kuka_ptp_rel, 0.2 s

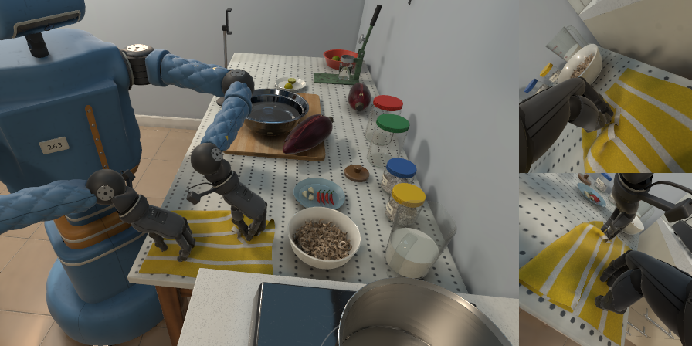R joints 88 14 -83 88 -121 60 -151, 587 69 17, 0 0 -100, 66 75 0, 29, tips 17 24 124, 26 69 125, 6 70 125, -15 70 121. L joints 100 36 -98 92 51 -83 96, 665 234 17, 0 0 -100, -83 -56 0, 0, tips 15 -44 122, 24 -50 125, 6 -49 124, -13 -48 121. Torso joints 215. Camera 1110 -119 647, -60 52 -61, 64 77 3

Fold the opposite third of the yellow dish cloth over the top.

R: GRIP(29.0)
R: SET_middle({middle_x 0.0, middle_y -1.9, middle_z -0.1})
